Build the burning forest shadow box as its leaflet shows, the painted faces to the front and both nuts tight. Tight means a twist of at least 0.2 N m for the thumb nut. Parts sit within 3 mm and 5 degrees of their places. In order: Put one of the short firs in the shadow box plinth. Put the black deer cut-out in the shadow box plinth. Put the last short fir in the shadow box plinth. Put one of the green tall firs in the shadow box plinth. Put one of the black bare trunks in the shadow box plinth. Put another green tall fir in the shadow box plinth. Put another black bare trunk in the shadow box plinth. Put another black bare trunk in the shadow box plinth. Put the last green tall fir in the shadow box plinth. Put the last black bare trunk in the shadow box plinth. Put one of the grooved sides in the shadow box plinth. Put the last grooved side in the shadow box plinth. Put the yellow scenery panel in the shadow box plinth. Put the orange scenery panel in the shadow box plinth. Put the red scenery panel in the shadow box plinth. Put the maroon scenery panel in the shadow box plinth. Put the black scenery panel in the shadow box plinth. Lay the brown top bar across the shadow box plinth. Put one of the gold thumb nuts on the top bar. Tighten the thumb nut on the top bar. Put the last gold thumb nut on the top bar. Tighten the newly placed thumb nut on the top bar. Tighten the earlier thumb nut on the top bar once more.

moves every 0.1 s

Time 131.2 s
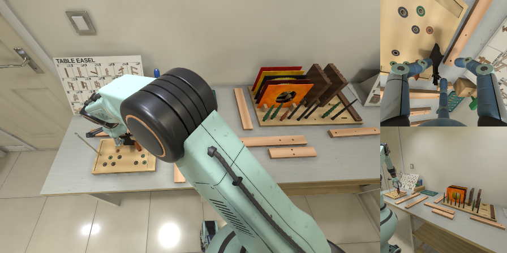C557 R428652342491596526502475597051t500466646i529517646m471517647e494545284

R501465484493496492500
R504473472492494492500
R507481460493493494500
R509489451494492497500
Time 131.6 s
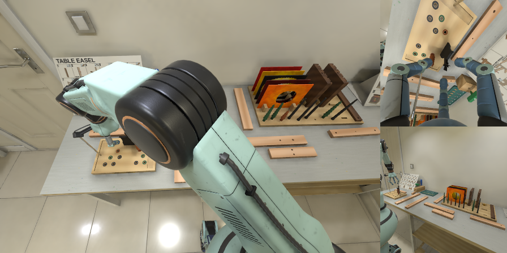C557 R429640333499599516493484598051t500466646i529517646m471517647e496539279

R514493453495492498500
R521494459495492498500m501500500
R530495467496492499500t500504499i495497498m506497498
R537496475496492499500t500504500i497498500m503498500
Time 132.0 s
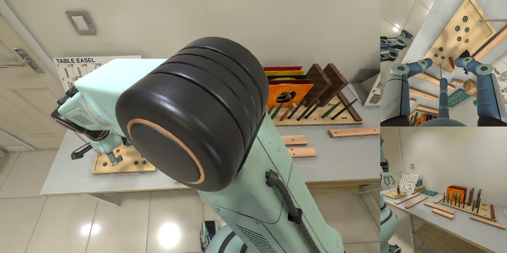C557 R438637312499600509479491597049t500467646i528516646m472516646e503528271

R544498484497492499500t500505499i493496498m506496498
R548500492497493499500t500502501i498499501m502499501
R552502497497493499500t500502500i498499500m502498500
R555502499497493499500t500507498i492496497m509495497
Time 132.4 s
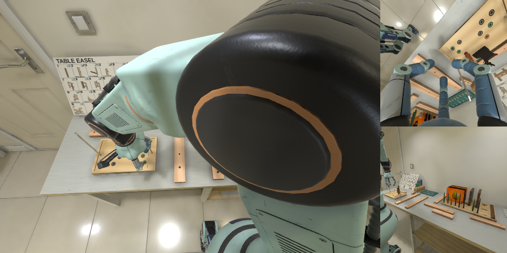C557 R458637307499600505468495595040t500471646i524514646m476514646e516519268

R555502500497493499500t500501500i499500500m501499500
R555503501497493499500t500506499i493496498m507496498
R555503503497493499500t500501502i501500503m499501503
R555502505498493498500t500502501i500500502m500500502
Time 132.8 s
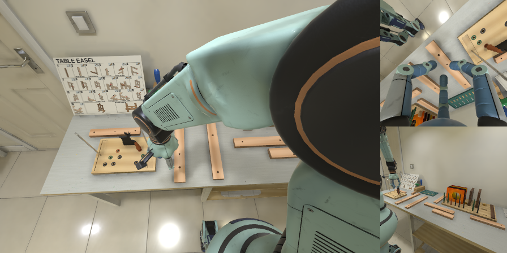C557 R482638308499600501458499591028t500477646i519511645m482510645e529513266

R555503507499493498500t500504499i496498499m505497499
R554504509499493499500t500499500i501500500m500500501
R552505513500493499500t500503499i497498499m504498499
R551505517500493499500t500498501i503502501m498502501
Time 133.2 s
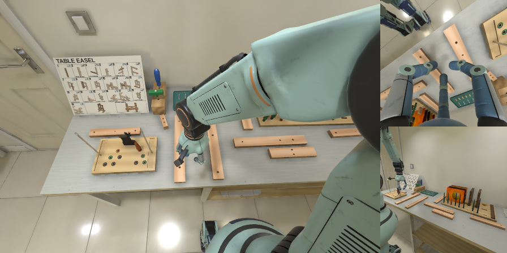C557 R506639311499600500449500586026t500478646i519510645m483510646e539511265

R551505519500493499500t500502500i498499500m503499499
R553505520500493499500t500499501i501501501m498501500
R553505520501493499500t500502499i497498499m503498498
R553505520501493499500t500500501i501500501m497501501
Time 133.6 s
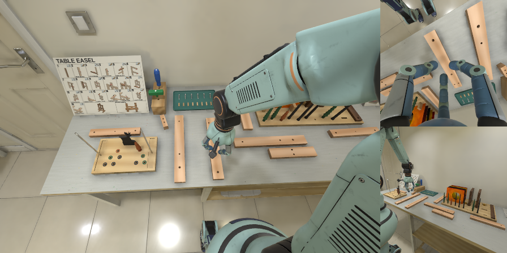C557 R526641318499600499441500581025t500478646i518511646m484510646e546511267

R554503518500493499500
R554501517500493498500t500499501i501501501m498501501
R552501518501493498500t500501500
R550502519501494499500
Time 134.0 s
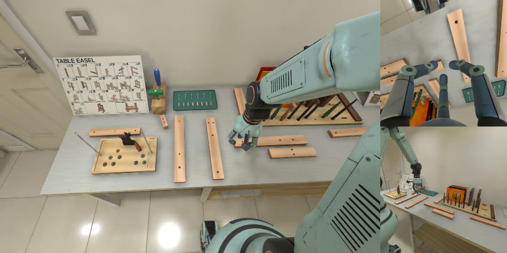C557 R549642325499600499432500574027t500478647i519510646m482510646e553512271

R551504520500494499500
R554506521500493499500
R554506522500493499500
R552505522501493499500
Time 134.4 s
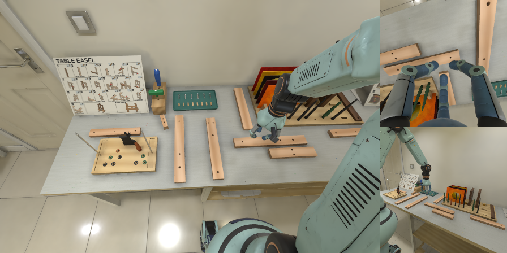C557 R572644333499600499425499567026t500479647i518511646m482510646e562517279

R548504520501493499500
R549504518500493498500t500501500i499499500m501500500
R549504518500493499500
R549504518501493499500
